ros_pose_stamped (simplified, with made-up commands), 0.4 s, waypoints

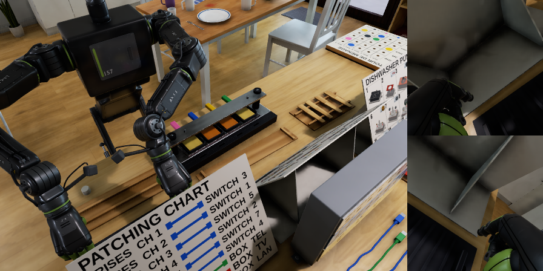R 643 -318 66, 0 0 -100, 100 3 0, 71, tips 15 -12 123, 15 104 124, 6 44 74, -10 40 66, -21 39 59. L 639 -78 71, 0 0 -100, -100 -3 0, 70, tips 15 12 123, 16 -102 125, 6 -44 74, -10 -40 66, -22 -39 60. Base. Camera 1068 -205 767, -61 34 -71, 53 85 -5
right_pose: {position: {x: 0.6426, y: -0.3175, z: 0.0660}, orientation: {x: -0.695, y: -0.719, z: -0.001, w: 0.001}}
right_gripper: {position: 0.0707}
right_thumb: {thumb_x: 0.0148, thumb_y: -0.0120, thumb_z: 0.1229}
right_index: {index_x: 0.0155, index_y: 0.1038, index_z: 0.1244}
right_middle: {middle_x: 0.0063, middle_y: 0.0436, middle_z: 0.0744}
right_ring: {ring_x: -0.0097, ring_y: 0.0404, ring_z: 0.0656}
right_little: {little_x: -0.0214, little_y: 0.0387, little_z: 0.0594}
left_pose: {position: {x: 0.6391, y: -0.0775, z: 0.0714}, orientation: {x: 0.719, y: -0.695, z: 0.002, w: 0.001}}
left_gripper: {position: 0.0704}
left_thumb: {thumb_x: 0.0150, thumb_y: 0.0124, thumb_z: 0.1229}
left_index: {index_x: 0.0157, index_y: -0.1019, index_z: 0.1250}
left_middle: {middle_x: 0.0059, middle_y: -0.0441, middle_z: 0.0740}
left_ring: {ring_x: -0.0096, ring_y: -0.0400, ring_z: 0.0659}
left_little: {little_x: -0.0216, little_y: -0.0395, little_z: 0.0595}
base: {forward: 0.0000, left: 0.0000, turn_left: 0.000}

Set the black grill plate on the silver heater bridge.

right_pose: {position: {x: 0.6512, y: -0.3162, z: 0.0635}, orientation: {x: -0.682, y: -0.731, z: -0.001, w: -0.002}}
right_gripper: {position: 0.0526}
right_thumb: {thumb_x: 0.0148, thumb_y: 0.0050, thumb_z: 0.1239}
right_index: {index_x: 0.0145, index_y: 0.0922, index_z: 0.1252}
right_middle: {middle_x: 0.0066, middle_y: 0.0436, middle_z: 0.0742}
right_ring: {ring_x: -0.0097, ring_y: 0.0397, ring_z: 0.0650}
right_little: {little_x: -0.0211, little_y: 0.0386, little_z: 0.0594}
left_pose: {position: {x: 0.6341, y: -0.0748, z: 0.0671}, orientation: {x: 0.734, y: -0.679, z: -0.003, w: 0.001}}
left_gripper: {position: 0.0528}
left_thumb: {thumb_x: 0.0150, thumb_y: -0.0036, thumb_z: 0.1239}
left_index: {index_x: 0.0147, index_y: -0.0899, index_z: 0.1250}
left_middle: {middle_x: 0.0059, middle_y: -0.0440, middle_z: 0.0738}
left_ring: {ring_x: -0.0096, ring_y: -0.0400, ring_z: 0.0658}
left_little: {little_x: -0.0215, little_y: -0.0395, little_z: 0.0596}
base: {forward: -0.0001, left: -0.0001, turn_left: 0.000}
